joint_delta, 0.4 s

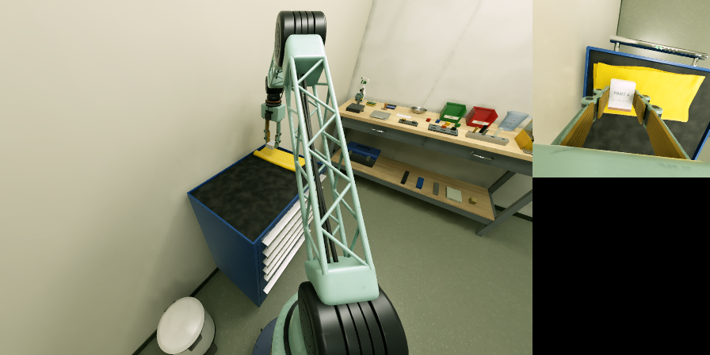R joints 30 50 71 0 59 42, 857 -470 311, 0 1 -100, -95 -31 0, 56. Torso joints 178. Base. Camera 49 161 877, 62 -45 -64, -58 -81 0

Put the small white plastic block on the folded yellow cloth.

R500515519494462498490 B500500500
